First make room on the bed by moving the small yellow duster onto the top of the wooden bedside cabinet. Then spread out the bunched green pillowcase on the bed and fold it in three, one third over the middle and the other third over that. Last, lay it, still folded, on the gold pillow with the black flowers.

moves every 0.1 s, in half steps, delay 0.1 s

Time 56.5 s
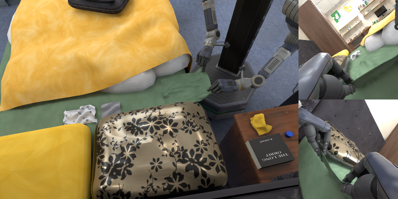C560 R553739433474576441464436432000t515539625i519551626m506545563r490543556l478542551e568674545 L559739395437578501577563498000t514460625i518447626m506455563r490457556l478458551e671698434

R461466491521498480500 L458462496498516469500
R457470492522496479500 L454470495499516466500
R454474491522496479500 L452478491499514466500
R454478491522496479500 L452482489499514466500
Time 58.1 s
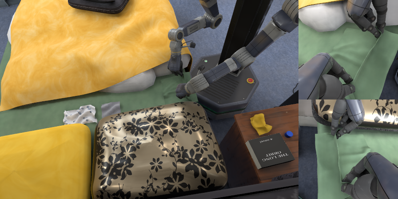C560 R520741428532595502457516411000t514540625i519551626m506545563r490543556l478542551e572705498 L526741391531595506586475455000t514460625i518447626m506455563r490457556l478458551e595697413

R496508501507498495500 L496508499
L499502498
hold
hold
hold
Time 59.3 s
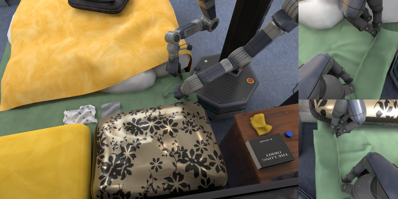C560 R519742427534594504457520412000t514540625i519551626m506545563r490543556l478542551e569706496 L525742391535594504583471453000t514460625i518447626m506455563r490457556l478458551e592696412

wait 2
Ri501481492
Rt502512495i500489495m500499503r500499502l500499501 Lt502488495i500513495m500501503r500501502l500500501
Rt501497498i498505499m500499506r500499504l501498505 Lt502503498i498494500m500501506r500501504l501502505
Rt501486500i497515500m500498508r500497507l501497506 Lt501513499i498487499m500502508r500502508
Rt501484500i497515499m500499508r500498507l501498506 Lt502516500i499485499m500500505l501502506
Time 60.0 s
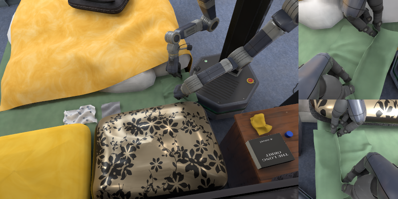C560 R519742427534594505457520412000t514539624i517555625m506544567r490542559l478540554e569706496 L525742391535594504584471453000t515461624i516444626m506456567r490458559l479460554e592696412

Ri498512500m500500505r500499505 Lt500512501r500501505l500501504
Rt500495500i499504500r500500502 Li499496500m500500502l500500502
Rt500499500i500501500m500501501r500500502l500500501 Lt500501500m500500502l500500501
Rt500499500i500501500r500500501l500500501 Lt500501500i500499500m500500502
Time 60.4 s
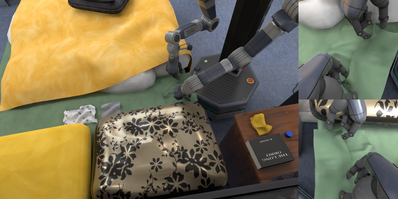C560 R520742428534594505457520412016t515525624i515569625m507543574r490540565l479539559e569706497 L525742391534594504584472453016t515475625i515431625m506457572r490460566l479461559e593696412

Lm500500502
Rt500498500i500501500 Lt500502500i500499500
R503500501 L502498499t500501500
R503498501t500496500i500503500 Lt500504500i500497500
R498492501 L497492499t500503500
R491484499t500496500i500504500 L491484499t500504500i500497500
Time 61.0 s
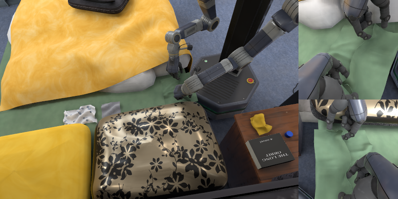C560 R519742428534594505457520412021t515521624i515572625m507544574r490540566l479539559e569706496 L525741391534594504584472453021t515479624i515428625m506457574r490460566l479461559e592696412

R484478497499500503500 L487476500501500502500i500498500
R482476496500498506500i500502500 L484474502499504504500t500502500i500498500
R482478496498498513500 L482478502500510511500
R483482495497496520500t500499500i500501500 L482482502499514515500t500501500i500498500
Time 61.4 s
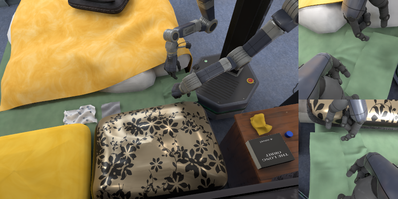C560 R515737427529596504457517411025t515519624i515575625m507544574r490540566l479539559e567707494 L521737391530595503583475450025t515481624i515425625m506457574r490460566l479461559e590694411

R485486495496494525500i500501500 L482486502500520519500t500501500
R485490493497494529500t500498500i500502500 L482490502500524523500t500502500
R485492493496494531500i500501500 L482494502500524525500
R485492495494494532500i500501500 L482494502500524525500i500499500
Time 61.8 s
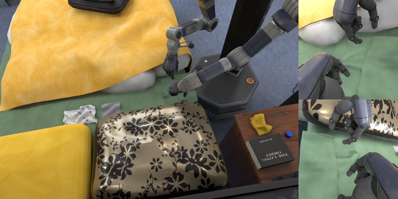C560 R511735425509600502459506409027t515518624i515576625m507544574r490540566l479539559e569706498 L516735391515599499577488437027t515483624i515424625m506457574r490460566l479461559e590694410

R485492495496494531500 L482492502499524526500
R485494495496494531500i500501500 L484492502499522526500t500501500
R485494495496494531500t500499500 L484494502500522523500
R485494495495494529500 L483494500499522522500
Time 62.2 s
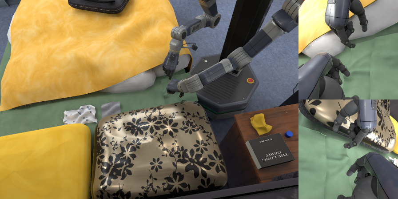C560 R506734424485599499463494407028t515517624i515577625m507544574r490540566l479539559e573704502 L511733391496600497565501424029t515483624i515423625m506457574r490460566l479461559e591694410

R490496495497496520500 L487496500500516517500
R495498498498498513500 L494496502500510511500
L498498501500504506500
R500498500499498503500 L500498500501502502500
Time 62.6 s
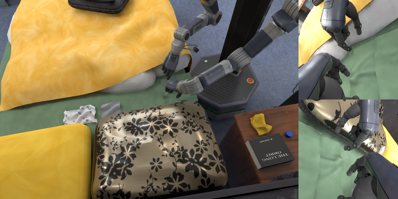C560 R504733423474597497466488407029t514516624i515577625m507544574r490540566l479539559e575703505 L508733391486599498558506419029t515484624i515423625m506457574r490460566l479461559e591694409

hold
R503500501
hold
hold
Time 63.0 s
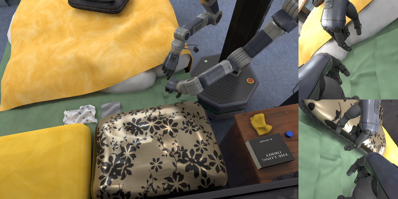C560 R504733423474596496467488406029t514516624i515577625m507544574r490540566l479539559e575702505 L508733391486599498558506419029t515484624i515423625m506457574r490460566l479461559e590694409

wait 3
R500498500t501500500 L500500500
R495504498501498497500 L497504499499504503500
R490510495503494490500t500501500i500499500 L492508496495510504500t501498500i500501500
R480516490504488486500t500506500i500495500m500500499r500500499l500500499 L484518491492518507500t501499500
R472522487504484482500t500501500i500499500m499500500r500500501l500501500 L476524487491524510500t500499500
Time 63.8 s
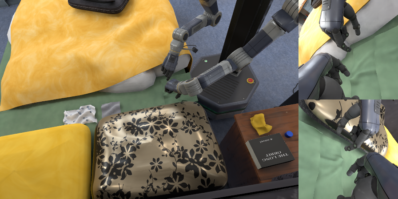C560 R503734422477597497469490406028t515517624i515577625m507544574r490540566l479539559e573704503 L507734391485599497555506416028t515483624i515423625m506457574r490460566l479461559e590693408

R468528486505482477500r500500501 L475528488489526510500
R468528486505482477500m500500501l500500501 L475528488489526510500
R473526488504484482500 L478528491490522508500
R480528492504490488500 L482528491494514506500
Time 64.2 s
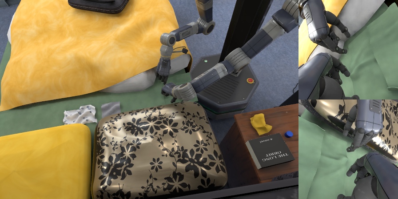C560 R496741419495600499482498402027t515518624i515576625m506544574r490540567l478539560e559709489 L500741387476597493535502406027t515483624i515424625m506457574r490460566l479461559e583686402

R488528496502496493500 L490528495497508503500
R491526499 L494526496
R494520500 L497520497499500503500
R497512499 L499512496t500502500
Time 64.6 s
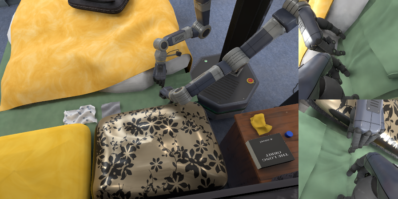C560 R493747418500600500485500401027t515518624i515576625m506544574r490540567l478539560e556709486 L498747387474596492530500405025t515480624i515424625m506457574r490460566l479461559e581682399

R500506500 L501508497t500503500
hold
Rt499501500 Lt500504500
Lt499504500
hold
Rt499502500 Lt499504500i499500500
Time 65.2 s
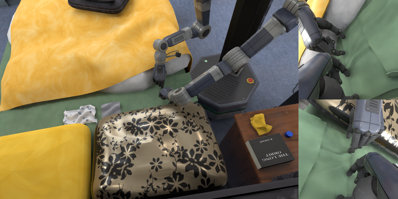C560 R493748418500600500485500401027t516517624i515576625m506544574r490540567l478539560e556709486 L497748387473596491531500405025t515481624i515424625m506457574r490460566l479461559e581682399

Rt498502500
Lt499505500
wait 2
Rt498503500 Lt499505500
hold
Lt499505500
Li501500500
Rt497503500
Ri499500500
Lt499504501
Rt497504500
hold
Lt500503500
R500504500
R499504498 L503504503i500501501
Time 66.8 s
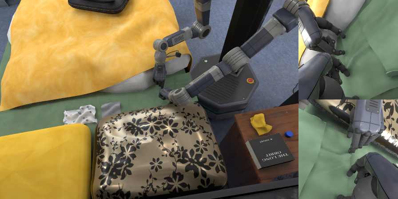C560 R493748418500600500485500401027t515518625i514576625m506544574r490540567l478539560e556709486 L497748386473596491531500405028t514484625i515424625m506457574r490460566l479461559e581682399

R501502491i501500500 L501502510t501502500
R503502484 L500502517i500501500
R504502482 L499504522t501498500
R504502486t501503499 L500504519t500497500
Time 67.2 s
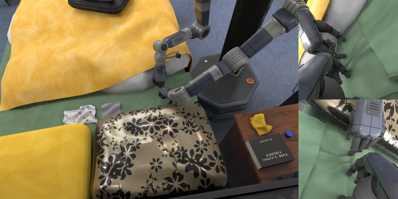C560 R493748415500600500485500401026t512518625i515575625m506544574r490540567l478539560e555709485 L496748389473596492530500405029t515486625i515427625m506457574r490460566l479461559e581683400

R504504492 L502504512t500496500i499497501
Rt502503499 Li499496501
Rt502503500i499501500 Lt501496499
R502502499500498500500t503502500 Li500495500
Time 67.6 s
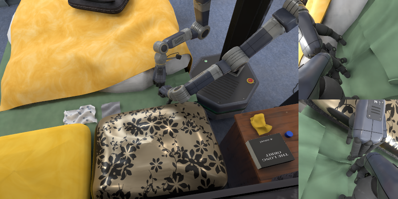C560 R493748414500600500485500401025t513519624i515575625m506544574r490540567l478539560e554709485 L496748390473596492530500405025t515482624i515427626m506457574r490460566l479461559e581683401

Li500494500
Rt504501500 Lt500501500
Ri500502501 Li500494500
Rt503501501 Lt500502501
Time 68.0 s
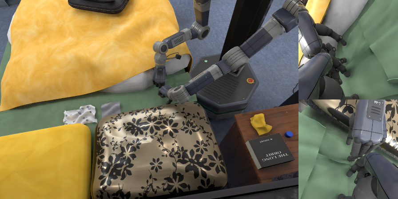C560 R493748414499600500486500401025t515519624i515575625m506544574r490540567l478539560e554709485 L496748390473596492530500405025t515481624i515424625m506457574r490460566l479461559e581683401

R504504499t501505500i500496500 Lt500496500i500504500
Rt500504500i500494500 L503506503i500504500
R504506501t500505500i500494500 Lt500495500i500505500
R503508501t500505500i500494500 L503508501i501505500
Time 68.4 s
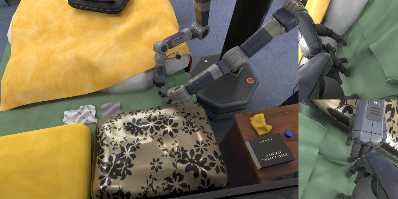C560 R493748414499600500486500401022t515520624i515572626m506544574r490540567l478539560e554709485 L496748390473596492530500405024t514479624i515424625m506457574r490460566l479461559e581683401

Rt500505500i500493500 Lt501496500
R503508501t500501500i500493500 L503508501i501506500
Ri501492500 Lt501496500i500506500
Ri501491499 Lt501496500
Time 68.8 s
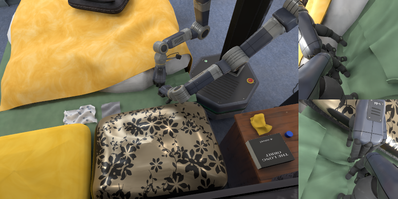C560 R493747414499600500486500401020t515520625i515567627m506544574r490540567l478539560e554709485 L496748390473596492530501405020t514477624i515426626m506457574r490460566l479461559e581683401

R503508503i501490499 Lt501496500i500507500
Ri501490499 Lt501496500i501507500
Ri501493500 Lt501495500i501508499
Ri501493500 Lt501495500i501509499
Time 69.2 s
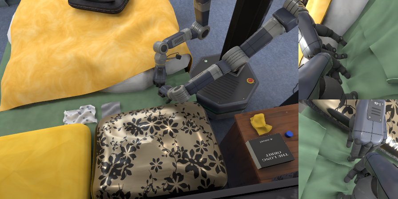C560 R493747414499600500486500401015t515520625i516558627m506544574r490540567l478539560e554709485 L496748390473596492530501405016t515474625i514429626m506457574r490460566l479461559e581683401

Ri501492499 L504508501t501495500i501509499
Ri501491498 Lt500495500i500506500
Rt500505499i501494498r500500499 Lt500495500i500505500
Rt501512498i502492497m500500498r500500498l501500498 Lt500494500i500506500
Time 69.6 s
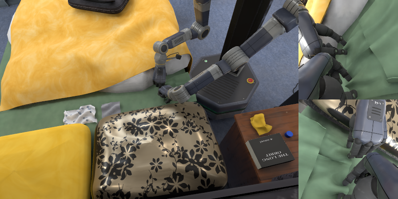C560 R493748414499600500486500401009t515522624i517549625m506544574r490540566l478539560e554709485 L496748390473596491531500405007t514470625i515438626m506457574r490460566l479461559e581683401

Rt501518497i502487495m500500497r500500497 Lt501494500i501506500
Rt501520495i502486494m500500497r500500497l501500497 Lt501494500i501507500
Rt501516496i502490495m500500497r500500497 Lt500494499i501508499
Rt501519495i502488494m500500497r500500497l501500497 Lt500494500i501509499
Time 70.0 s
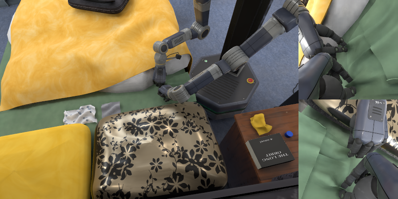C560 R493748414499600500486500401000t515527624i519542622m506544571r490540563l479539557e554709485 L496747391473596492530501405000t515463625i515441627m506457574r490460566l479461559e581683401

Rm500500497r500500497 Lt500495500i502510498
Rm500500497r500500497l500500498 Lt500495500i502510498
Rt502520495m500500497r500500497l500500498 Lt500494499i501508498
Rm500500497l500500498 Lt500495499i501507498
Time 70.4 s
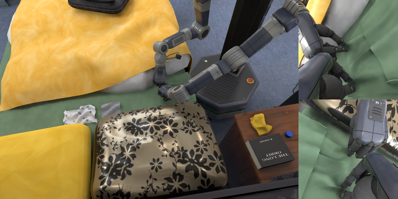C560 R493748414500600500486500401000t515528624i519542622m506544567r490540559l479539554e554709485 L496748390473596492530501405000t515459625i516443627m506457574r490460566l479461559e581683401

Rm500500497r500501498l500501498 Lt501491497i502513496m500500499
Rm500500497 Lt502485494i504520493m500500497r500500497l500500498
Rm500501498l500501499 Lt502480492i504524491l501500497
Rr499501499l500501499 Lm500500497r500500497
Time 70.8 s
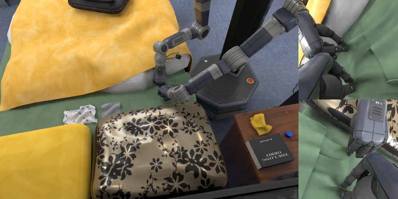C560 R493748414500600501486500401000t515528624i519542623m506544563r490541557l479540552e554709485 L495747390472596492531501405000t515460625i520446626m506457571r491460563l479461557e581683401

Rt502520494 Lm500500497r500500497l501499497
Rr500501499l500501499 Lm500500497
Rr500502499 L504510501499500498500m500500497r499500497l500500498
Lm500500497r499500497l500500498
Lm500500497l500500498
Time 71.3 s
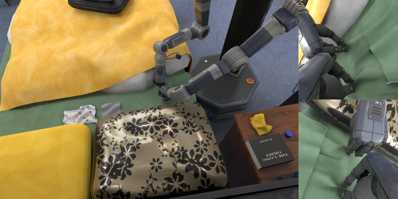C560 R493748414500600501486500401000t515529624i519542623m506545563r490543556l478542551e554709485 L496748390473596492530501405000t514460625i518446626m506457567r490460559l479461554e581683401

Lm500500497r500499498l500499498
Lm500499498
L504508501m500499498r500499499l500499499
R504500501499500503500 L506504500500500500500m500499499r500499499l500499499
R509494501498500505500 L509496501499500503500
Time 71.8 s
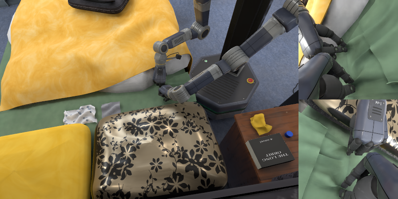C560 R493748414499600501486500401000t515529624i519543623m506545563r490543556l478542551e554709485 L496748390473596492530500405000t514460625i518446626m506456563r490459557l478459552e581683401

R513482500498500507500 L513486502498500507500r500499499l500499499
R513474502499500509500 L516476503499500509500r500499499
R511476502498500507500 L514476504t502484494i501516494r500499499
R509484501498500505500 L510484503499500504500t502489496i500512496
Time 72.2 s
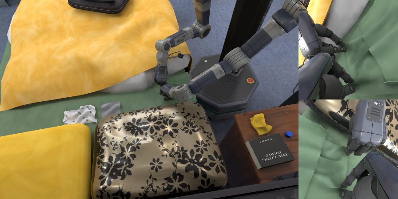C560 R495744414494600499486499401000t515529624i519543623m506545563r490543556l478542551e557709488 L498744390468594491530501405000t514460625i518446626m506455563r490458556l478458551e586689404

hold
R503498501 Lr499500500
Ll501500501
Li502512496r500500501
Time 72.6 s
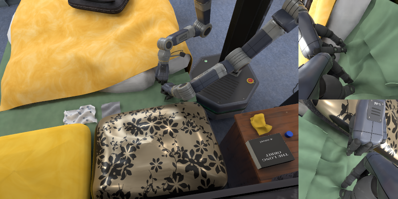C560 R496743414493600499486498401000t514529624i518543623m506545563r490543556l478542551e558709488 L499743391467594491530501405000t513461625i516446626m506455563r490458556l478458551e586690405

hold
hold
hold
R503498501
hold
hold
R502500499
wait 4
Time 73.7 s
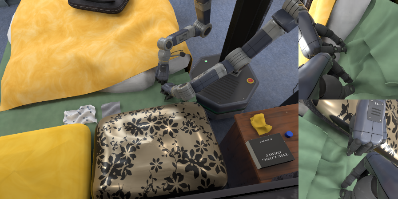C560 R496743414493600499486498401000t514530624i519543623m506545563r490543556l478542551e558709489 L499743391467594491530501405000t513460625i516446626m506455563r490458557l479458551e586690405

L503498501
hold
hold
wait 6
Re494500506
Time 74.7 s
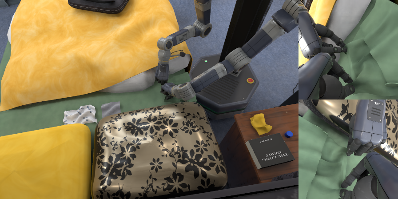C560 R496743414493600499486498401000t514530624i519543623m506545563r490543556l478542551e558709489 L499743391467594491530501405000t513460625i516446626m506455563r490458557l479458551e587690405

hold
hold
hold
Re494500506
